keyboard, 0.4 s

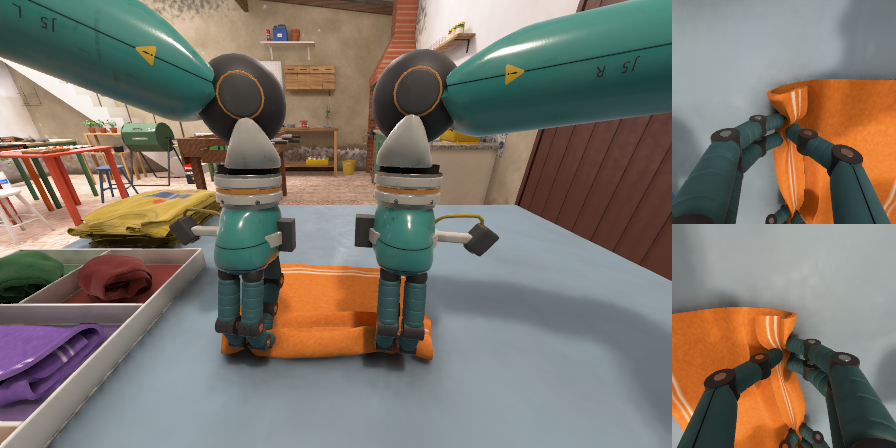R 63 221 198, -2 99 -13, -13 -13 -98, 2, tips 0 -10 143, 12 10 146, -12 9 145. L -85 222 201, -2 99 -13, 13 14 98, 1, tips 0 10 144, 12 -8 145, -12 -8 145. Base. Head 0 24. Camera 251, 0 41 91, 100 0 0

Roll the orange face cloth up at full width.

R> r10 s8 k3 x2 middle 0 -1 0 L> a1 r11 w2 k3 j1 x1 thumb 0 -1 -1 index 0 2 0 middle 0 1 0
